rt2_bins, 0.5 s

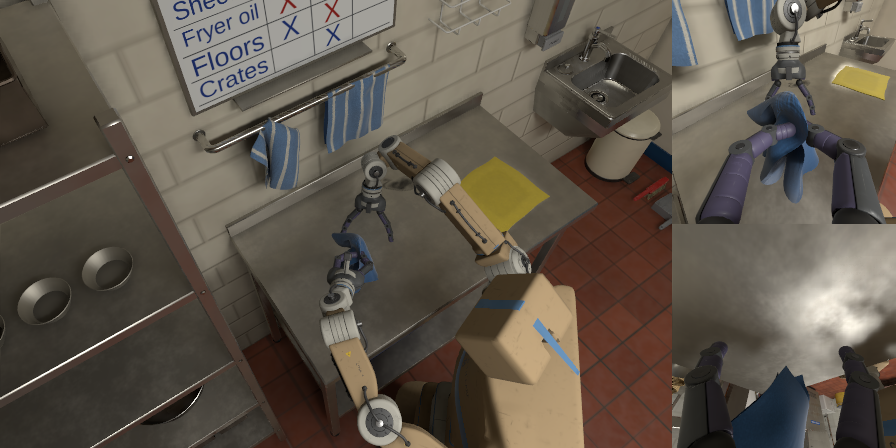R 422 -418 970, 0 38 -93, -100 0 0, 126, tips 0 -75 146, 0 74 147. L 435 -252 1120, 0 -90 -43, -100 -1 0, 0, tips 0 22 145, 0 6 138. Camera 298 440 2299, 14 -55 -83, -98 -20 -3

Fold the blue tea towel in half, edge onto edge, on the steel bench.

0 128 128 128 128 128 128 0 128 128 128 128 128 128 128 128 128 128 128 128 255 128 128 128 128 128 128
